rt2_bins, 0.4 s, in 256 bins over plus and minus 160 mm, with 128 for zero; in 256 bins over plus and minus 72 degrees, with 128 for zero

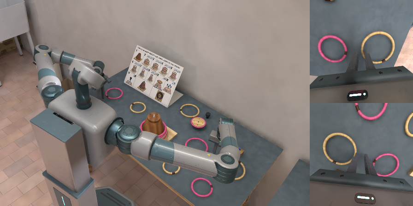R 487 -542 60, -1 1 -100, -10 99 1, 24. L 497 328 43, 0 0 -100, -99 -14 0, 22. Base. Camera -625 -791 1410, 64 39 -67, 55 -83 4

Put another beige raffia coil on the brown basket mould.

0 129 119 122 128 128 128 211 128 128 128 128 128 128 212 128 128 128
